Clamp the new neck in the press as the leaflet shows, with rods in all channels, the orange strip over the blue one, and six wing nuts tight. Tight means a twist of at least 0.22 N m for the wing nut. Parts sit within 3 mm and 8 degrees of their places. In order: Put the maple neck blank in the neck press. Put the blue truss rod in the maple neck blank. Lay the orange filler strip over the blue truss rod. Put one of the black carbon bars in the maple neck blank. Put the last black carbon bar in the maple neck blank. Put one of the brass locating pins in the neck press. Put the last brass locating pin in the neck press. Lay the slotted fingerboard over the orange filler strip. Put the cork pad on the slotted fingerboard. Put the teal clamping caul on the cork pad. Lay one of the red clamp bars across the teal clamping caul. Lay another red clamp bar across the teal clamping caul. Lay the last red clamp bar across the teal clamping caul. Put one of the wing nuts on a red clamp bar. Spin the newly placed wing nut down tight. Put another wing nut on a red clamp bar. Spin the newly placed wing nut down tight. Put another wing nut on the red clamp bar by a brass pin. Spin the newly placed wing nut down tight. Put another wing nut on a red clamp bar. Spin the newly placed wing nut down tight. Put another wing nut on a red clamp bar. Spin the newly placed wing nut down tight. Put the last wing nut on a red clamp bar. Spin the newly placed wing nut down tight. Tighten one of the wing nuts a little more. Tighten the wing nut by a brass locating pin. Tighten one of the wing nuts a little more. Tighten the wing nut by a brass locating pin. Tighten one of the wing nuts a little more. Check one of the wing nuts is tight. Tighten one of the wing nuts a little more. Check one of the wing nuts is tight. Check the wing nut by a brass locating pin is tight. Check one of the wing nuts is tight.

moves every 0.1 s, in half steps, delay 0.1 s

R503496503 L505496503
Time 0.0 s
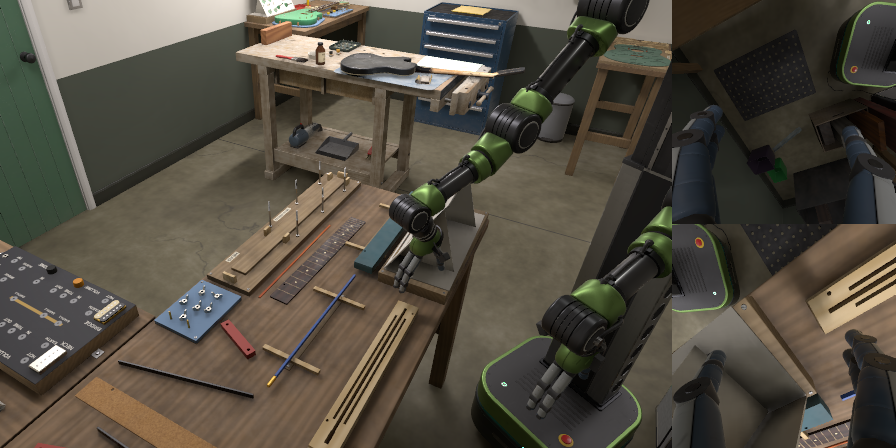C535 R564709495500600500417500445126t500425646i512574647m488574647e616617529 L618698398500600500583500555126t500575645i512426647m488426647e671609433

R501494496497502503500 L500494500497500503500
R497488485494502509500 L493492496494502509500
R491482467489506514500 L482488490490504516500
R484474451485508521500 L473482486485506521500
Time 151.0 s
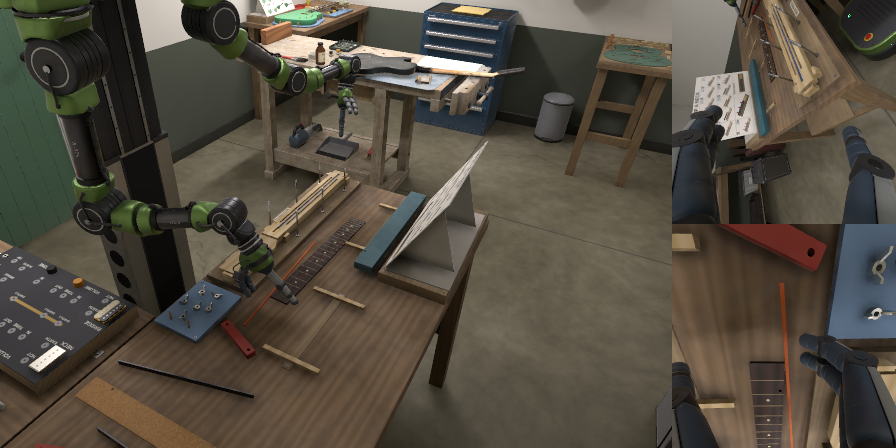C535 R457715483498600501408498539111t500396626i512525647m488525647e357667505 L517683687507552415473583549126t500575645i512426647m488426647e464632658

hold
hold
hold
hold
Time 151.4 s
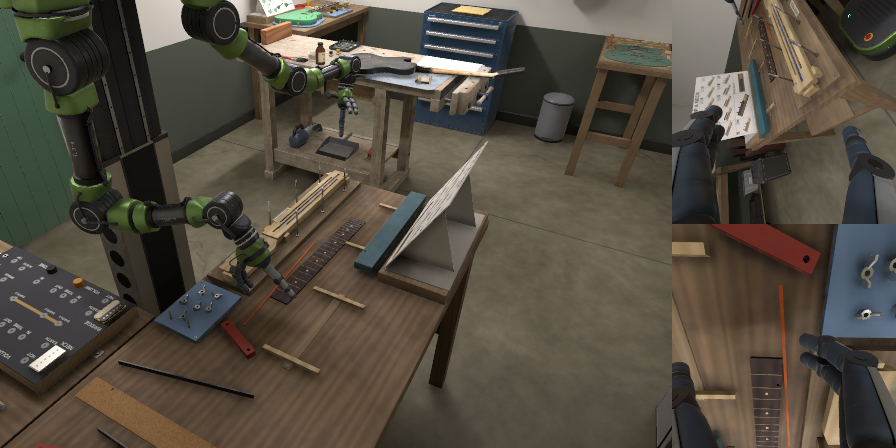C535 R456712483500600500407500538111t500396626i512525647m488525647e356667505 L517683687507552415473583549126t500575645i512426647m488426647e464632658

Rt500501502i500502501m500502501
Rt500508507i500513503m500514503
Rt500518514i500527504m500529504
Rt500521515i500540501m500541501
Rt500521513i500538497m500534498
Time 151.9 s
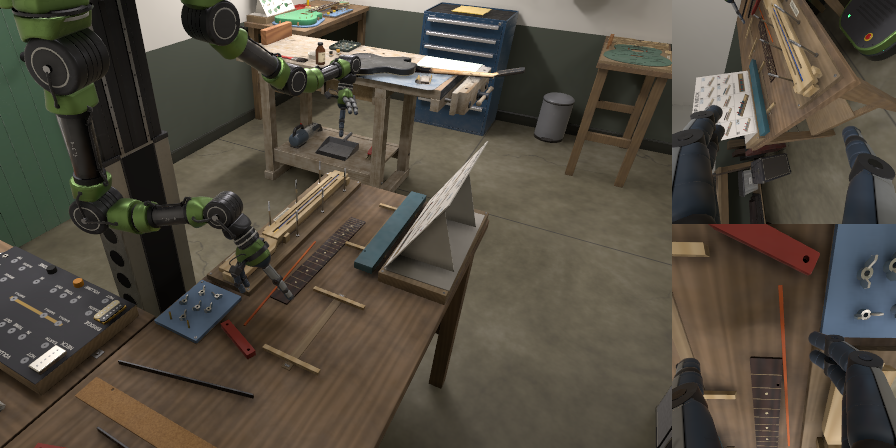C535 R456712483500600500407500538118t500407635i512541650m488543651e356667505 L517683687507552415473583549126t500575645i512426647m488426647e464632658

Rt500514507
Rm500512497
Rm500506498
hold
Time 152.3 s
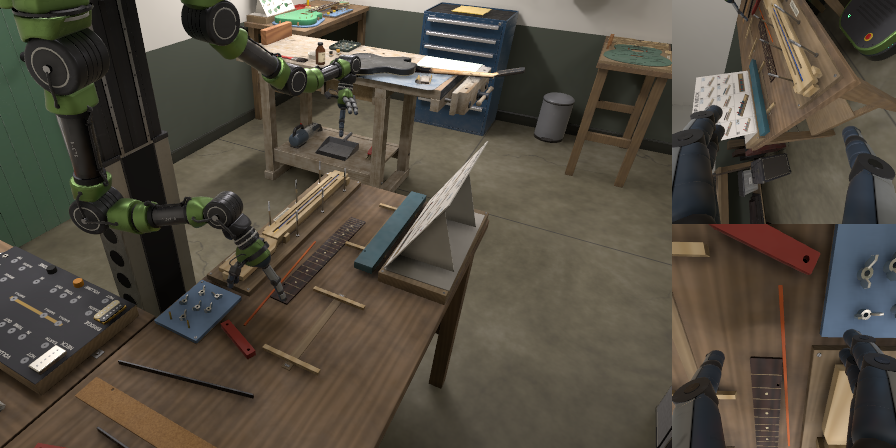C535 R456712483500600500407500538126t500424645i512573647m488572648e356667505 L517683687507552415473583549126t500575645i512426647m488426647e464632658

Rt500509501i500492500m500493499
Rt500513501i500488500m500489500
Rt500512500m500490499
Rt500510499i500490499m500490499
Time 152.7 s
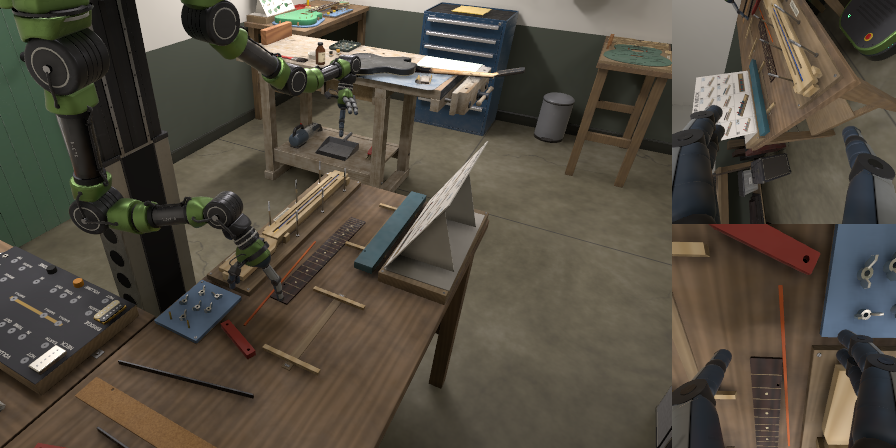C535 R456712483500600500407500538113t500434646i512564647m488565647e356667505 L517683687507552415473583549126t500575645i512426647m488426647e464632658

Rt500510499i500489499m500490499
Rt500511500i500489500m500489500
Rt500512500i500488500m500488500
Rt500512497i500487495m500487497
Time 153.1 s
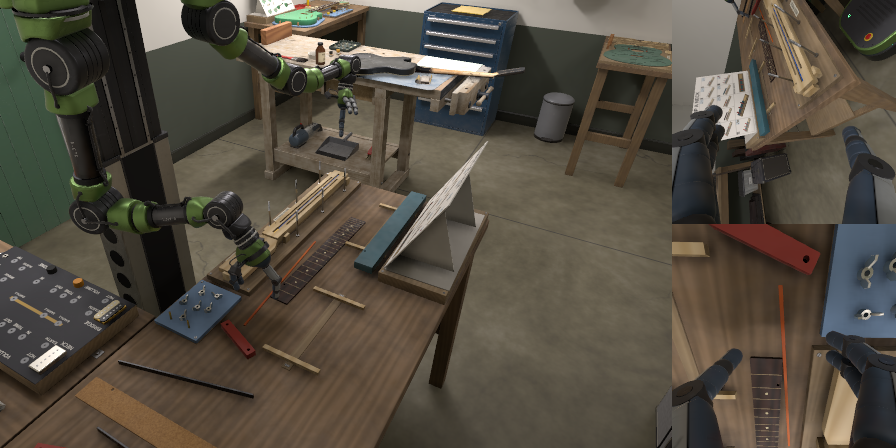C535 R456712483500600500407500538089t500446645i512552646m488553646e356667505 L517683687507552415473583549126t500575645i512426647m488426647e464632658

Rt500512493i500489493m500488493
Rt500509500i500493500m500493500
Rt500503497i500498497m500497496
Rt500508499i500494499m500494499
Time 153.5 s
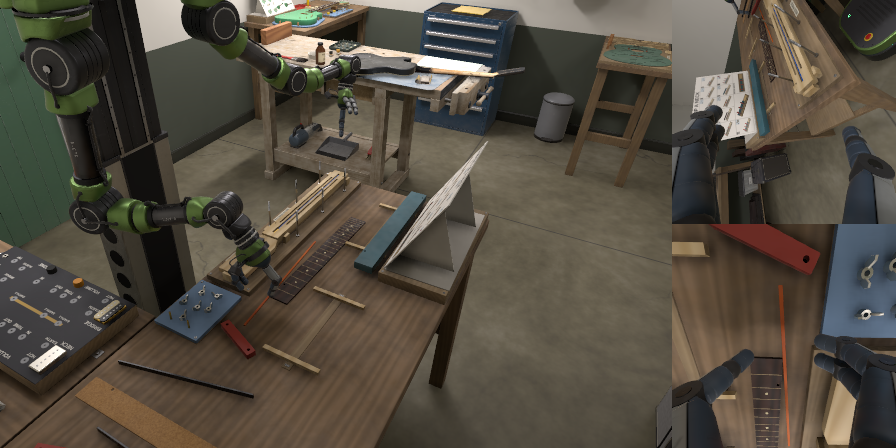C535 R456712483500600500407500538064t500459642i512540643m488540643e356667505 L517683687507552415473583549126t500575645i512426647m488426647e464632658

Rt500517494i500486495m500486496
Rt500501500i500499500m500499500
Rt500505498i500497499m500496499
Rt500490500i500508500m500508499
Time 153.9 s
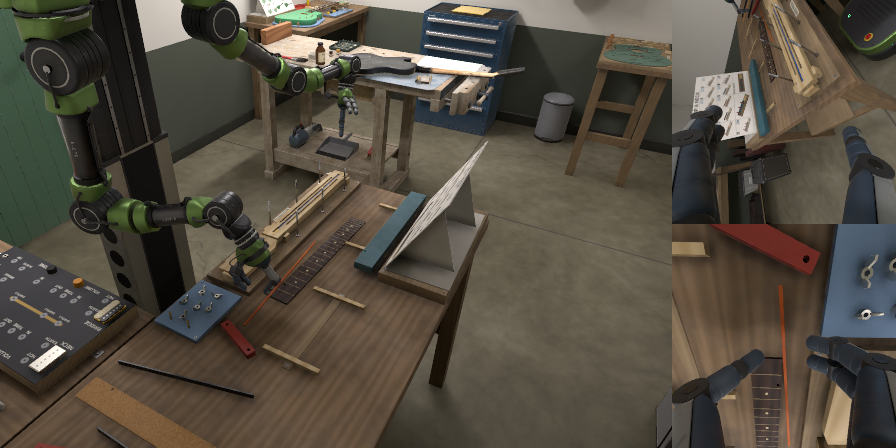C535 R456712483500600500407500538047t500468640i512532640m488532641e356667505 L517683687507552415473583549126t500575645i512426647m488426647e464632658

Rt500493499m500506499
hold
Rt500500494i500499494m500499494
Rt500510491i500489491m500489491
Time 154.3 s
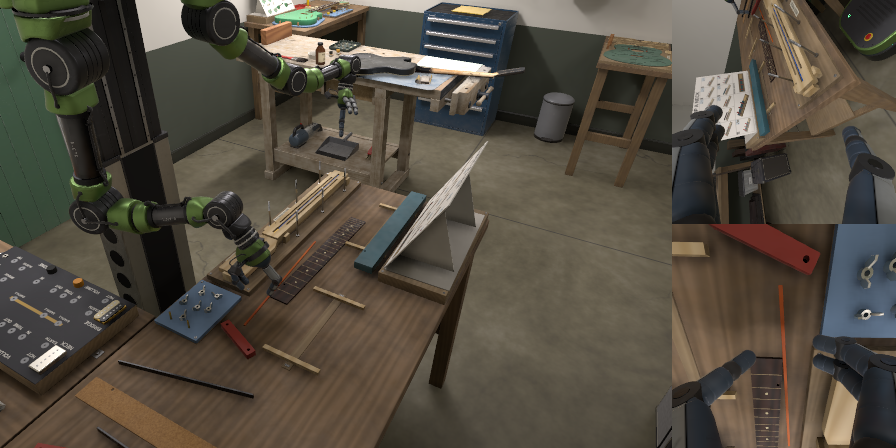C535 R456712483500600500407500538060t500461639i512538640m488538640e356667505 L517683687507552415473583549126t500575645i512426647m488426647e464632658

Rt500511491m500489491
Rt500511495i500489495m500489495
Rt500508498i500492498m500492498
Rt500511500i500489500m500489500
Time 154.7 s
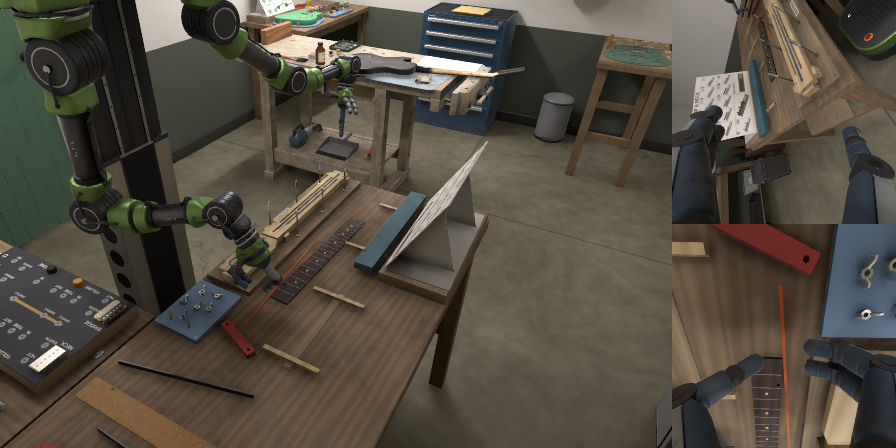C535 R456712483500600500407500538036t500473630i512526631m488526631e356667505 L517683687507552415473583549126t500575645i512426647m488426647e464632658

Rt500506498i500496499m500496499
Rt500503500i500498500m500498500
Rt500503498i500497499m500498499
Rt500510495i500492497m500492497
Rt500501500i500499500m500499500
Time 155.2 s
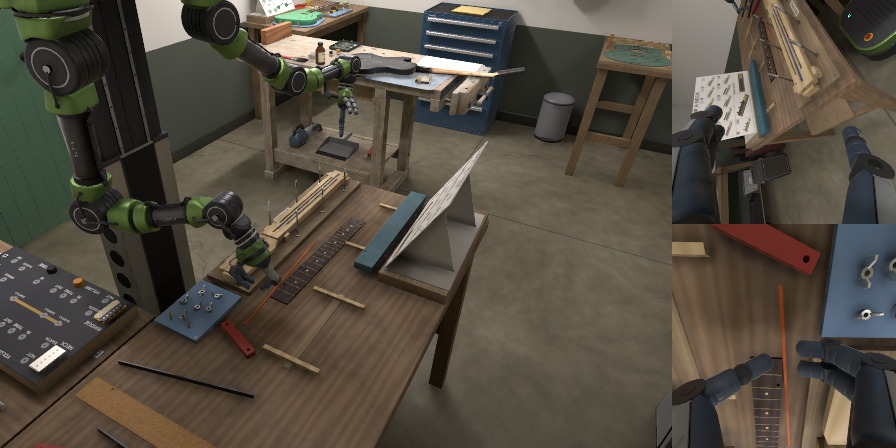C535 R456712483500600500407500538023t500480629i512520630m488520630e356667505 L517683687507552415473583549126t500575645i512426647m488426647e464632658

Rt500507497i500495498m500494498
Rt500497503i500501502m500500502
Rt500503499i500497499m500497499
Rt500497503i500501502m500501502
Ri500501501
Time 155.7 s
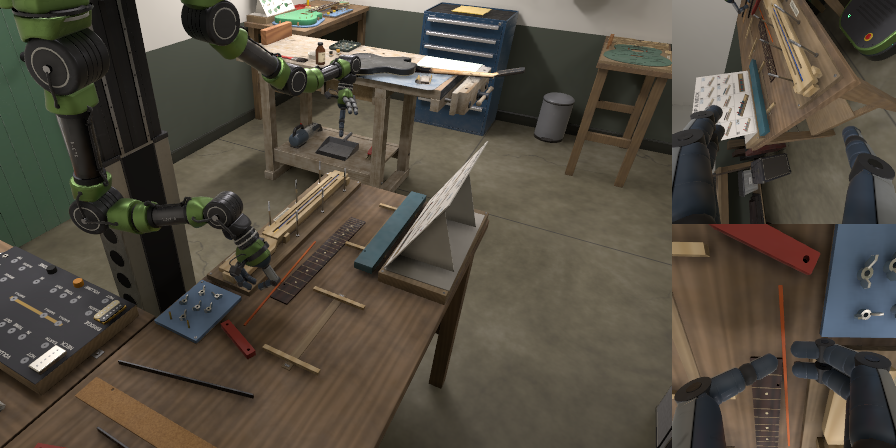C535 R456712483500600500407500538011t500486627i512514629m488514629e356667505 L517683687507552415473583549126t500575645i512426647m488426647e464632658

Rt500497502
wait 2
R500508500
R500518502500502498500
R501530504500504498500
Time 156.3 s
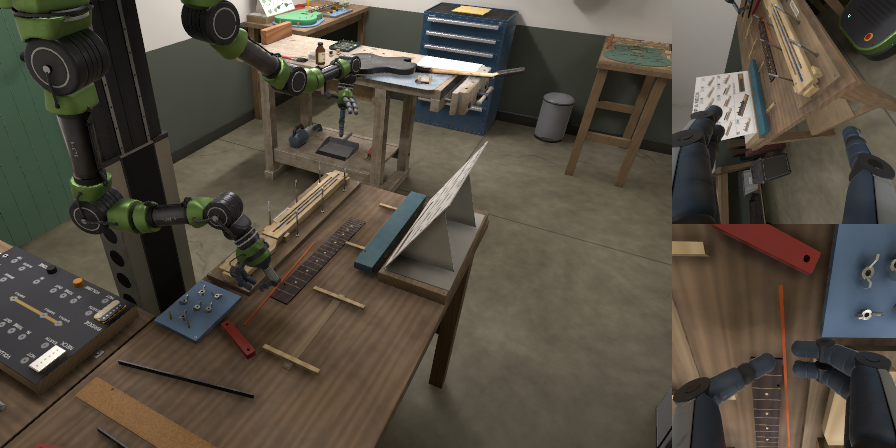C535 R456712483500600500407500538015t500483629i512516631m488515631e356667505 L517683687507552415473583549126t500575645i512426647m488426647e464632658

R499540504
R501548506500504500500
R499554506500504500500
R499554504500506498500
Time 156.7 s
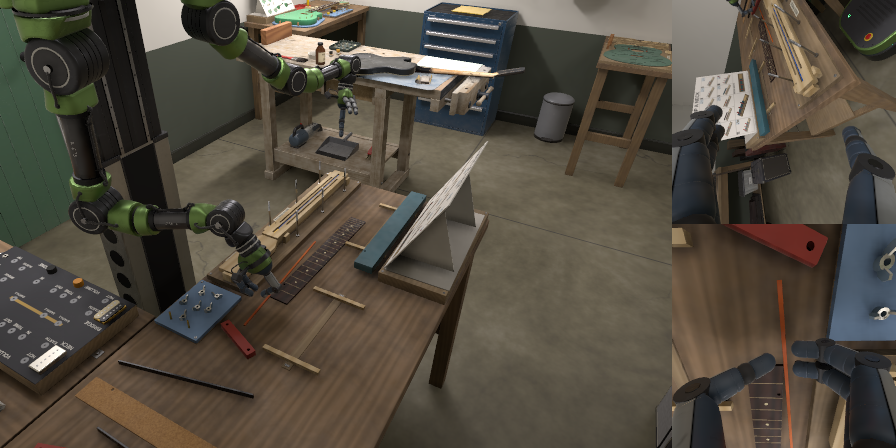C535 R457719484500600500408500540015t500483629i512516631m488515631e355667505 L517683687507552415473583549126t500575645i512426647m488426647e464632658

R498550502
R498542502
R496532501
R496520501
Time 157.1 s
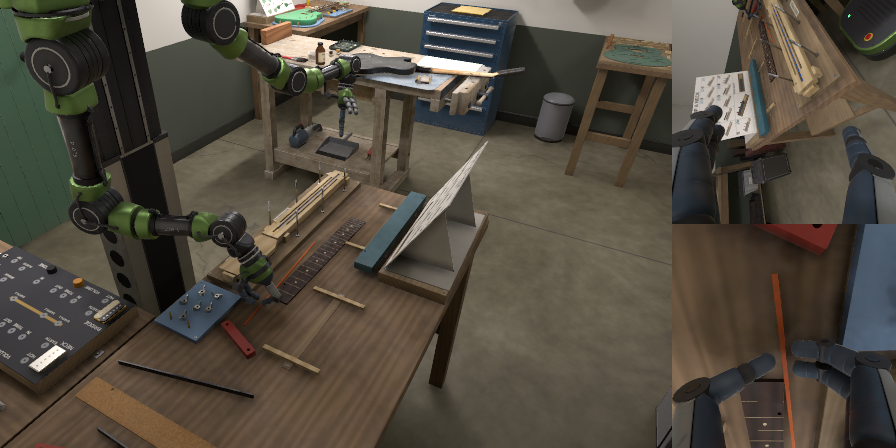C535 R457727484501600500409501542015t500483629i512516631m488515631e355667505 L517683687507552415473583549126t500575645i512426647m488426647e464632658

hold
hold
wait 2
R498500498
R498504498
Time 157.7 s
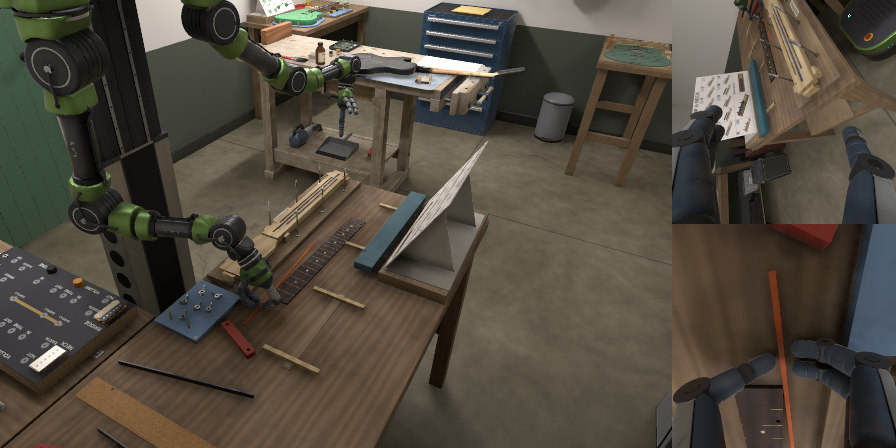C535 R457729485501600500409501542015t500483629i512516631m488515631e355667505 L517683687507552415473583549126t500575645i512426647m488426647e464632658

R498506498
R498506498
R498506500
hold
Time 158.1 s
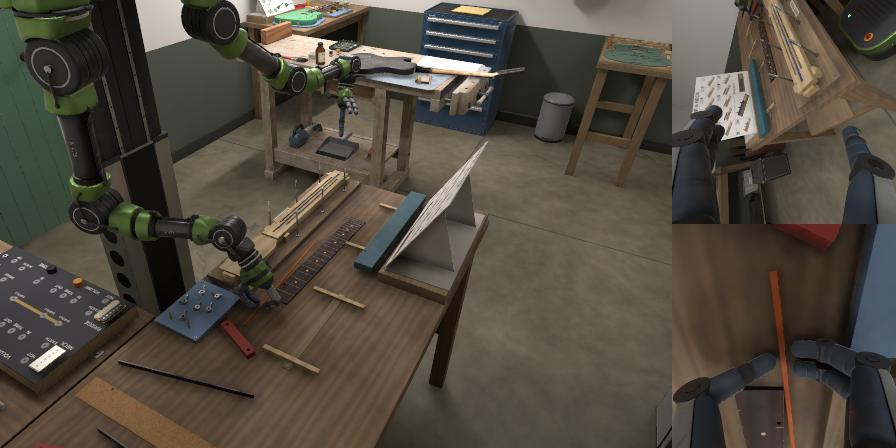C535 R457730484501600500409501542015t500484629i512516631m488515631e355667505 L517683687507552415473583549126t500575645i512426647m488426647e464632658

R496502499
hold
Rt500498502m500501500
hold
hold
hold
R498502500t500498502
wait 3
R496502499498500498500
Rt500497502
R496502499498500498500
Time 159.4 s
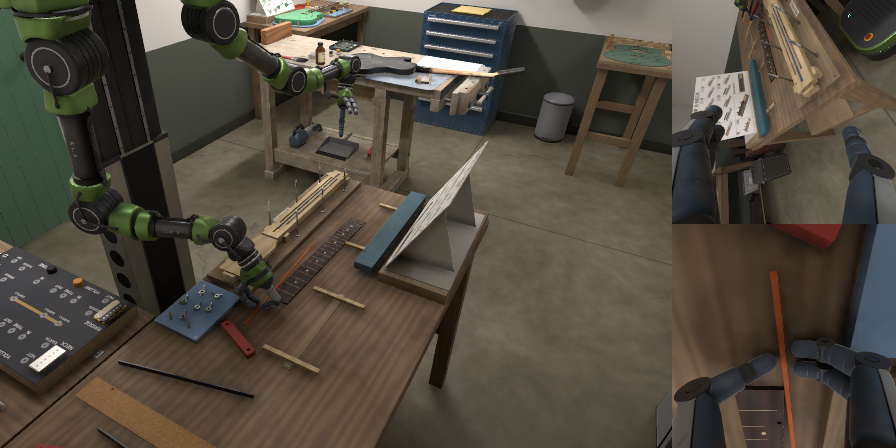C535 R457730484501600500409501542015t500484629i512516631m488516631e355667505 L517683687507552415473583549126t500575645i512426647m488426647e464632658

hold
hold
R498502500t500503501i500496500m500496500
Rt500505500i500495500m500495500
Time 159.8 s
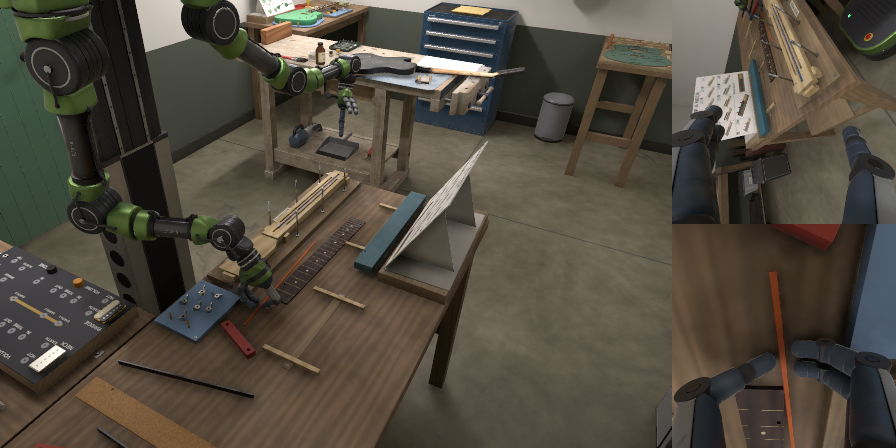C535 R457730484503600499409503542016t500483630i512516631m488516631e354667505 L517683687507552415473583549126t500575645i512426647m488426647e464632658

Rt500505500i500495500m500495500
R496502499t500506500i500495500m500495500
Rt500505500i500495500m500495500
Rt500505500i500495500m500495500
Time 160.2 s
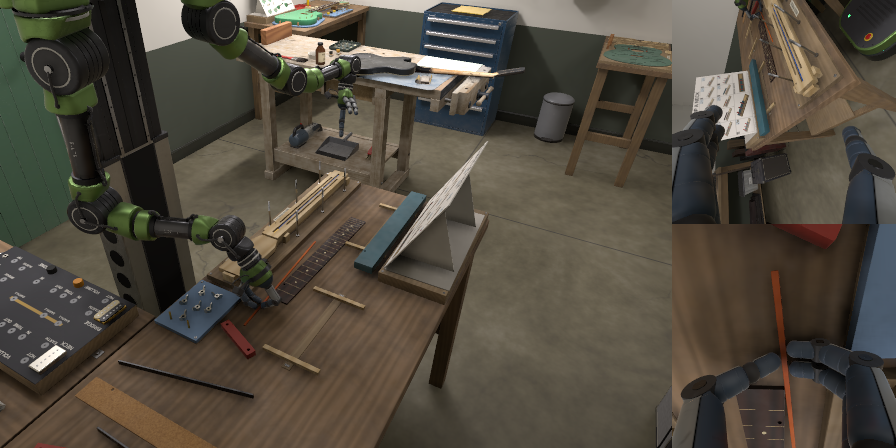C535 R457730484503600499409503542006t500488629i512511631m488511631e355667505 L517683687507552415473583549126t500575645i512426647m488426647e464632658

Rt500505500i500495500m500495500
Rt500501499i500499499m500499499
Rt500502498i500498498m500498498
hold
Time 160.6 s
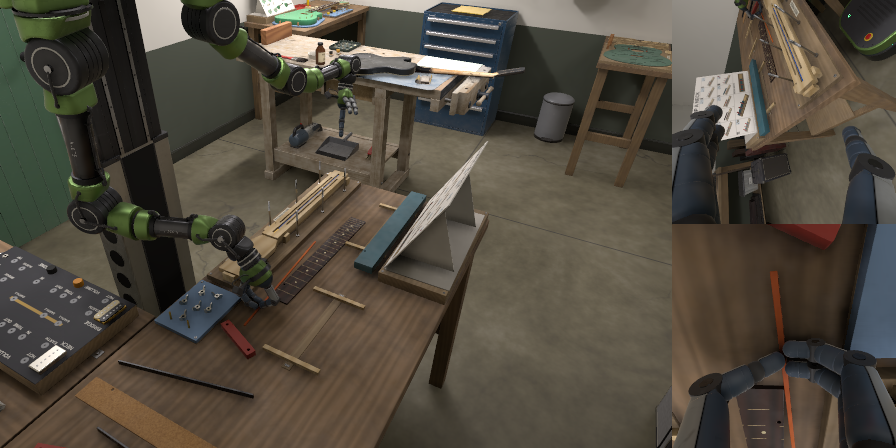C535 R457730484503600499409503542000t500492629i512508631m488508631e354667505 L517683687507552415473583549126t500575645i512426647m488426647e464632658

Rt500503498i500497498m500497498
Ri500497499m500497499
hold
hold
hold
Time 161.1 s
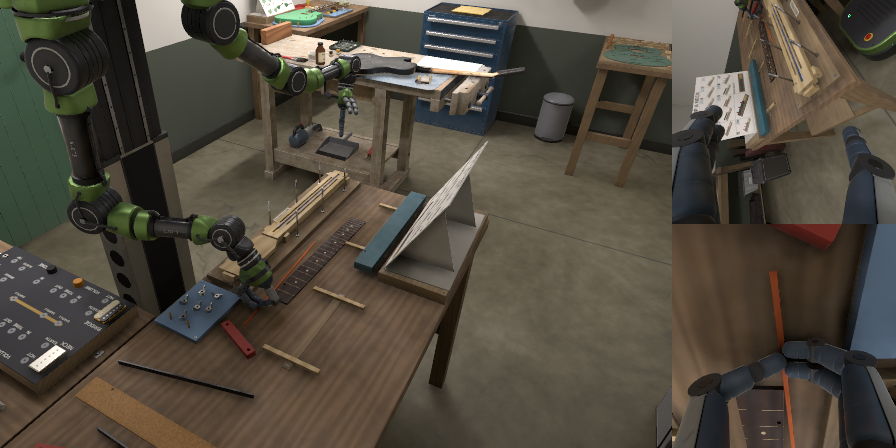C535 R457730484502600499409503542000t500493628i512507630m488507630e354667505 L517683687507552415473583549126t500575645i512426647m488426647e464632658

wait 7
R496498499
R496496499
R498490500
R498484500
R498480498
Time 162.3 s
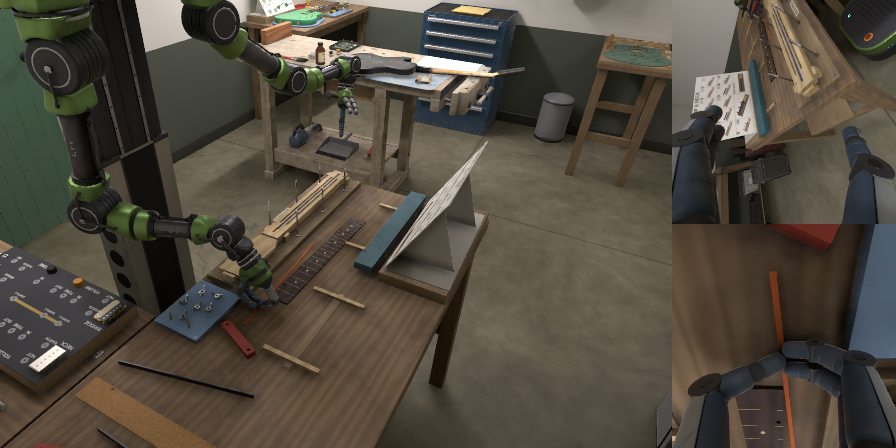C535 R457729484502600499409502542000t500493628i512507631m488507631e354667505 L517683687507552415473583549126t500575645i512426647m488426647e464632658

R498478498
R498476498
R498476500
R498476500
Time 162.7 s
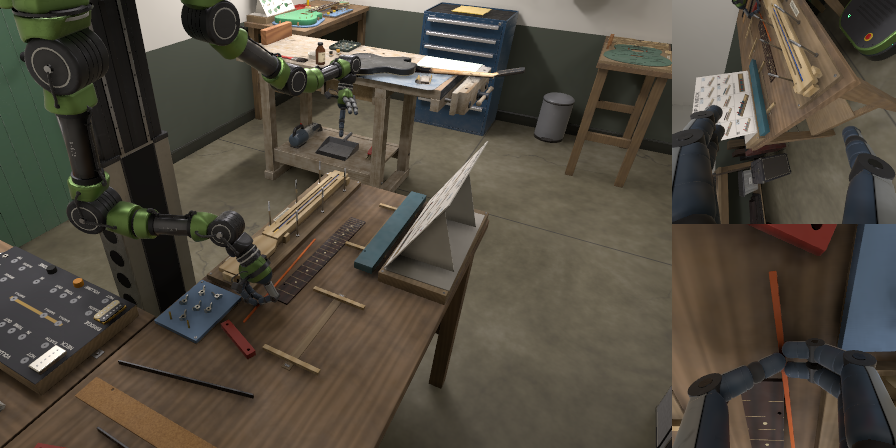C535 R457726484502600499409503542000t500493629i512507631m488507631e354667505 L517683687507552415473583549126t500575645i512426647m488426647e464632658

R498478500
R498480500
R498484500
R498490500
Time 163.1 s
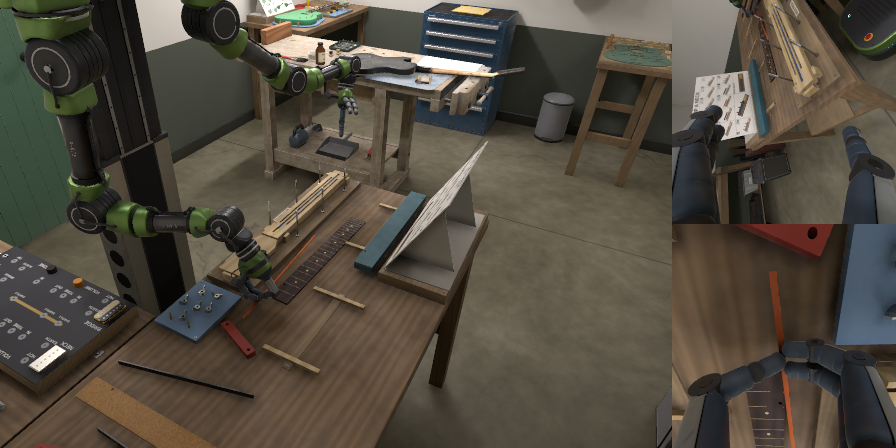C535 R457722484502600499409503542000t500493629i512507631m488507631e354667505 L517683687507552415473583549126t500575645i512426647m488426647e464632658

hold
hold
R498498500
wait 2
R498484500500502498500
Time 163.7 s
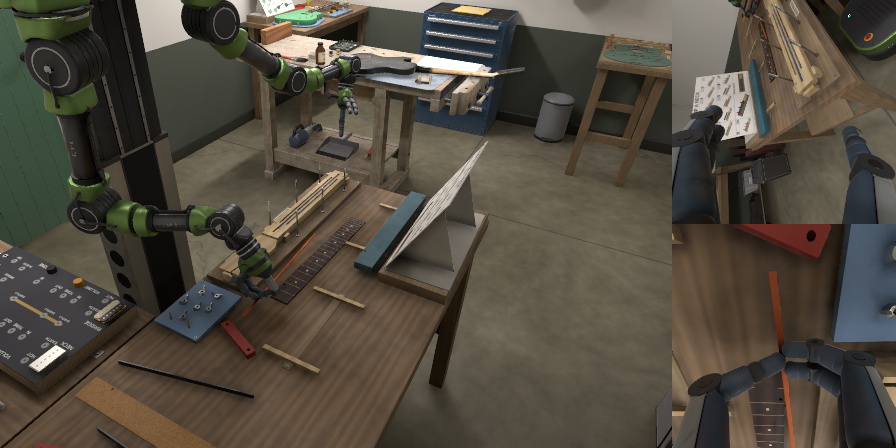C535 R457721484502600499409503542000t500493629i512507631m488507631e354667505 L517683687507552415473583549126t500575645i512426647m488426647e464632658

R498468502
R497446505500504500500
R496430509502506502500
R496416516502508502500
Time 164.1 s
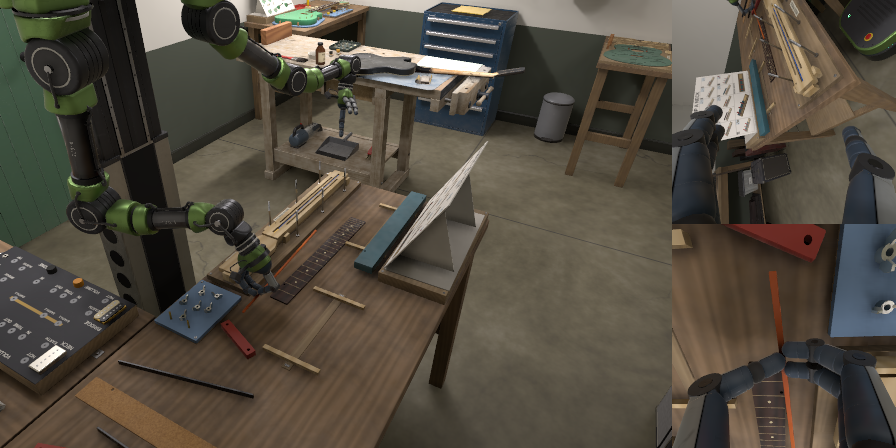C535 R457717485503600499410503543000t500493629i512507631m488507631e354667505 L517683687507552415473583549126t500575645i512426647m488426647e464632658

R497408524502508502500
R496414542
R499424559502504500500
R499442576
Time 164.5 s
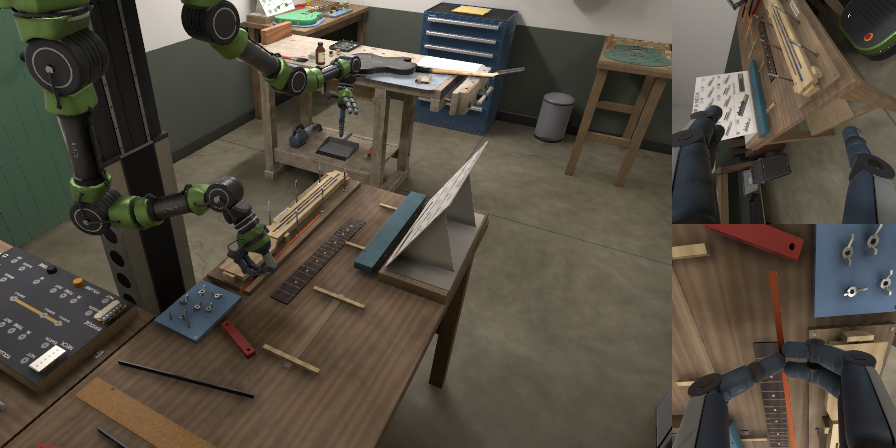C535 R457702489502600500412502547000t500493629i512507631m488507631e356667504 L517683687507552415473583549126t500575645i512426647m488426647e464632658

R501456586
R503468593
R506476598
R508484598
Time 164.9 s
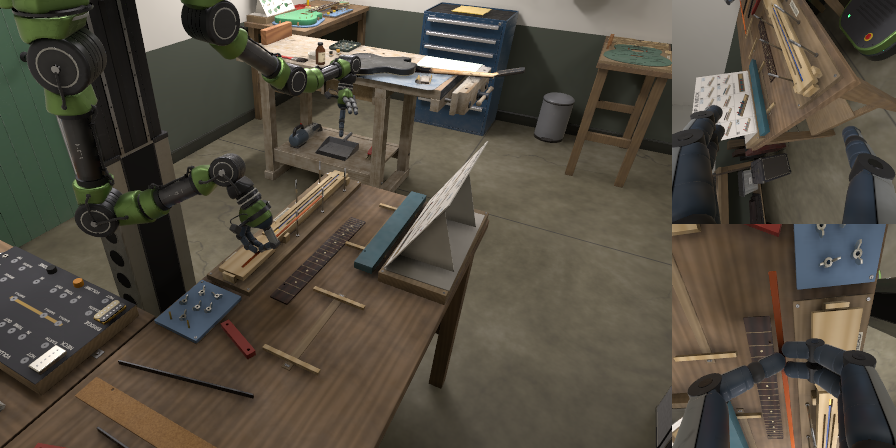C535 R457694502502600500412502548000t500493629i512507631m488507631e360667503 L517683687507552415473583549126t500575645i512426647m488426647e464632658

R508492598
R510496599
R512498601
R514500602
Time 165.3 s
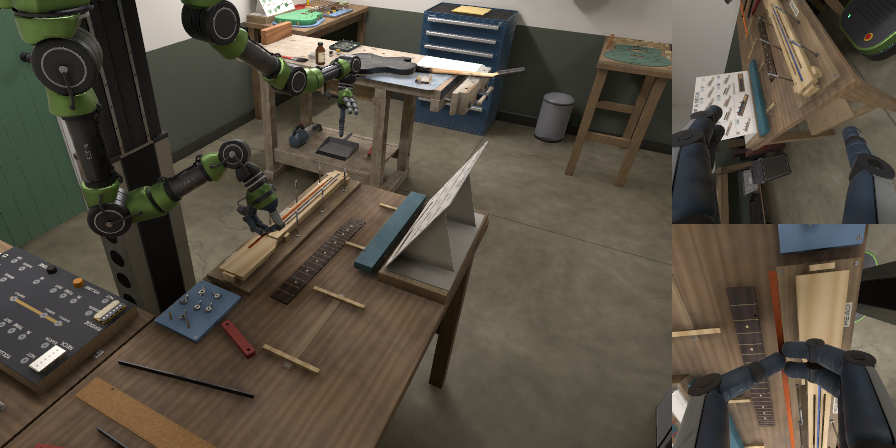C535 R459692519502600500412502548000t500493629i512507631m488507631e366668503 L517683687507552415473583549126t500575645i512426647m488426647e464632658

R512500601
R514500602
R514500602
R516500602
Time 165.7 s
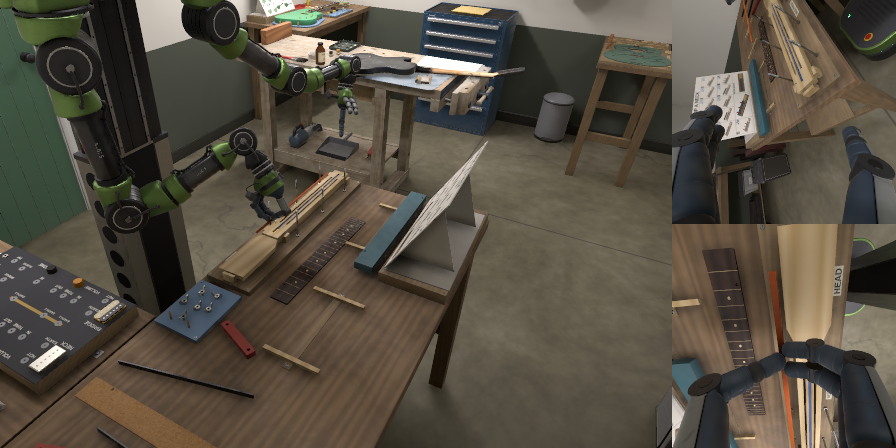C535 R462692536502600500412502548000t500493629i512507631m488507631e373667507 L517683687507552415473583549126t500575645i512426647m488426647e464632658

R518500601
R518500601
R518502601
R519506599
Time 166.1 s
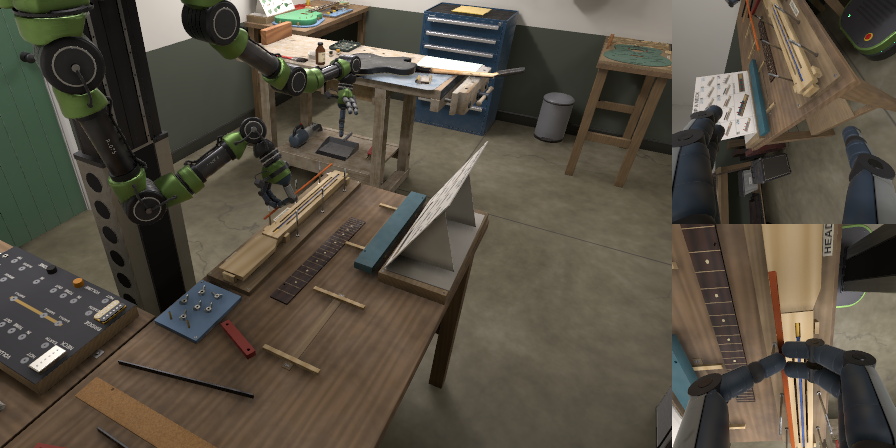C535 R465693553502600500412502548000t500493629i512507631m488507631e382665515 L517683687507552415473583549126t500575645i512426647m488426647e464632658

R521514597
R521528589
R519544578
R514562556
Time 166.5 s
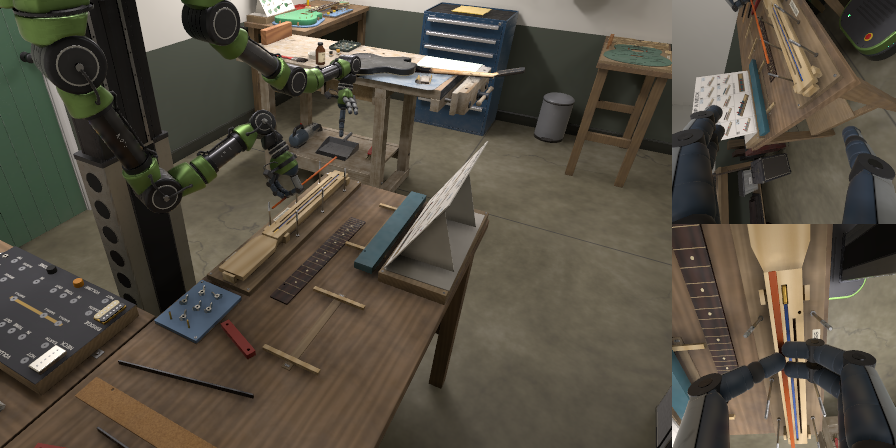C535 R469695570502600500412502548000t500493629i512507630m488507631e389662524 L517683687507552415473583549126t500575645i512426647m488426647e464632658

R507572532
R503568513
R499556504
R498534500
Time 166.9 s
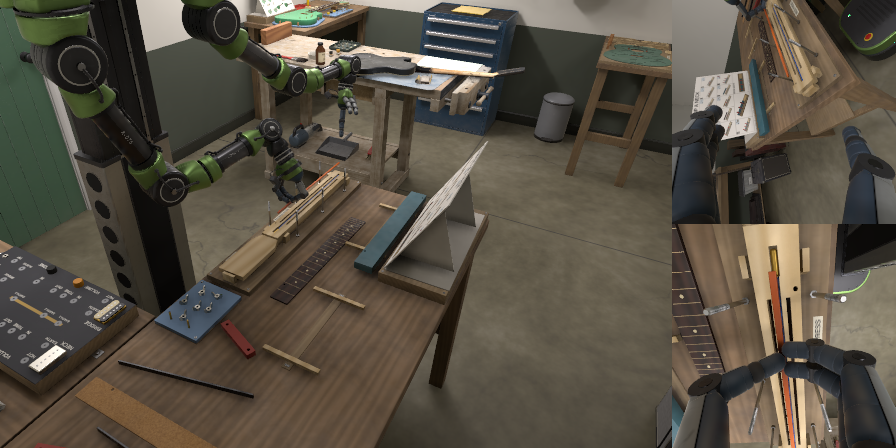C535 R471706577501600500412501548000t500493629i512507630m488507631e392661527 L517683687507552415473583549126t500575645i512426647m488426647e464632658

R496516499500500500500
hold
hold
hold
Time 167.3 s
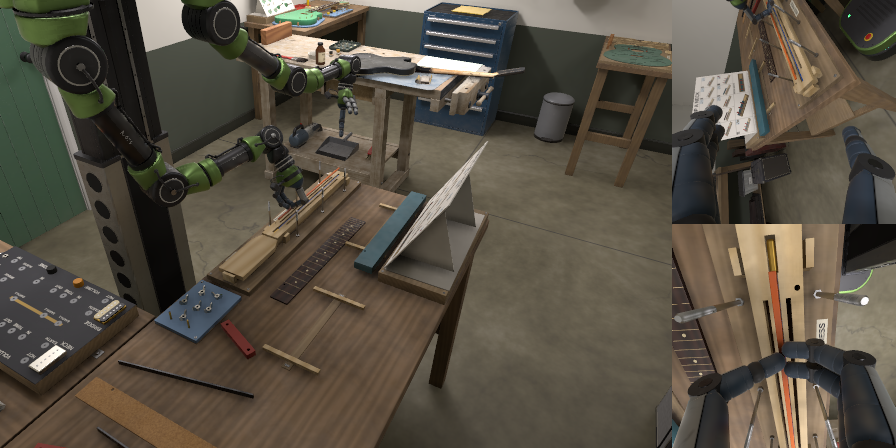C535 R471711577501600500412501548000t500493629i512507630m488507631e391661527 L517683687507552415473583549126t500575645i512426647m488426647e464632658

R498502498
R498506498
R498510498
R498514498
R498514500
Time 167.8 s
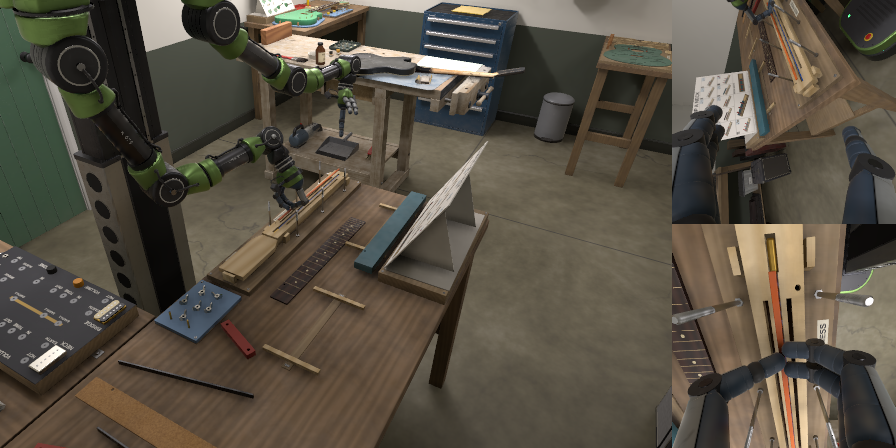C535 R471712577501600500412501548000t500493629i512507630m488507631e391661527 L517683687507552415473583549126t500575645i512426647m488426647e464632658

R498514500
R500512500
R500512500
hold
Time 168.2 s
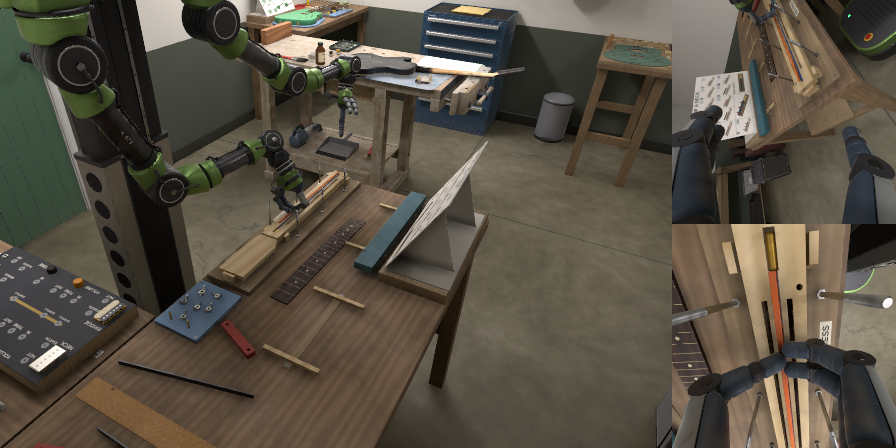C535 R472714577501600500412501548000t500493629i512507630m488507631e391661527 L517683687507552415473583549126t500575645i512426647m488426647e464632658

hold
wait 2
R497500497
hold
R495502497
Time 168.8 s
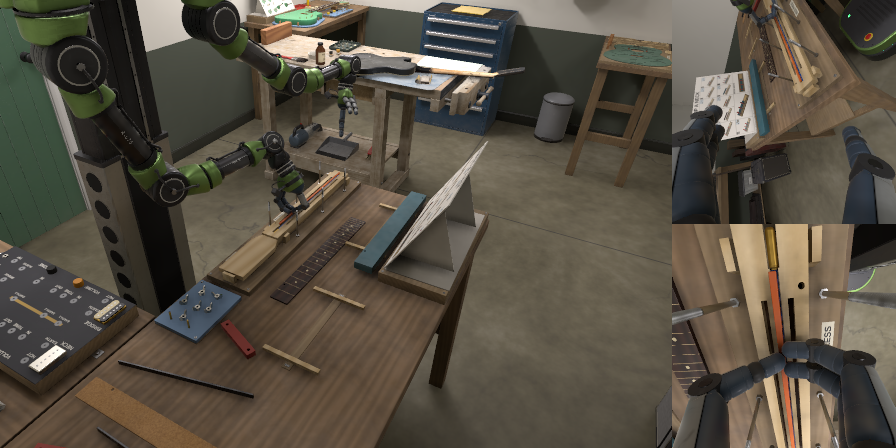C535 R472715577501600500412501548000t500493629i512507630m488507631e392661527 L517683687507552415473583549126t500575645i512426647m488426647e464632658

hold
R497502497
hold
R498502500
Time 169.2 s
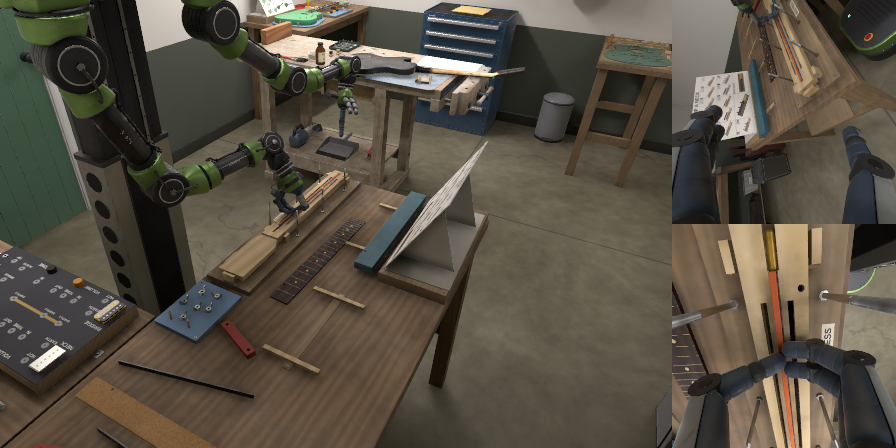C535 R472716577501600500412501548000t500493629i512507630m488507631e391661527 L517683687507552415473583549126t500575645i512426647m488426647e464632658

R496502499
hold
hold
hold
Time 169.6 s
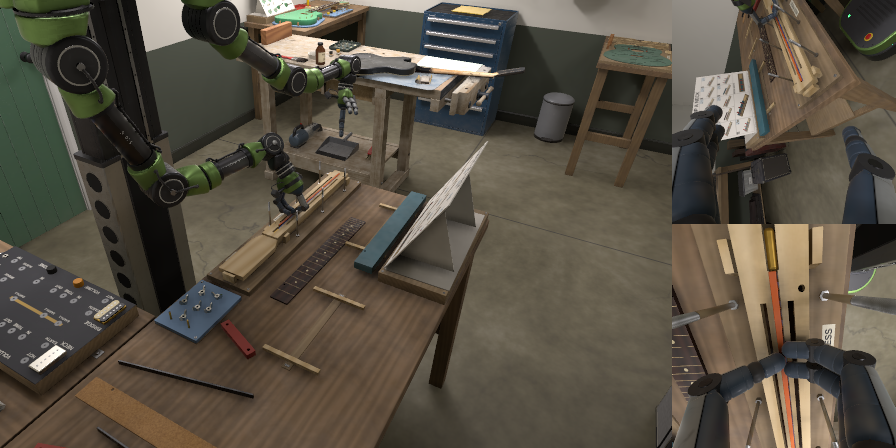C535 R471716577501600500412501548000t500493629i512507630m488507631e391661527 L517683687507552415473583549126t500575645i512426647m488426647e464632658

hold
hold
R498500500
hold
R498500498
R497500497
hold
R496500499
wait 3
